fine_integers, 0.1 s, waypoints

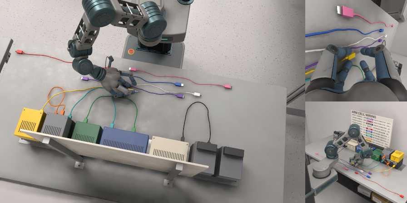R 451 -28 33, -2 72 -70, 69 52 51, 40, tips 0 -30 157, 30 0 158, 0 30 158, -29 0 157. Base. Camera 927 152 1248, -33 -5 -94, -17 98 1
45084,-2817,3320,-9694,-24549,-10237,4040,0,-2970,15742,3018,0,15765,0,2970,15767,-2943,0,15741,0,0,0

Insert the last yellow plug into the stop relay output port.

45107,-2621,2807,-9713,-24566,-10208,4077,0,-3108,15753,3063,0,15777,0,3069,15768,-2976,0,15727,-2,0,-1
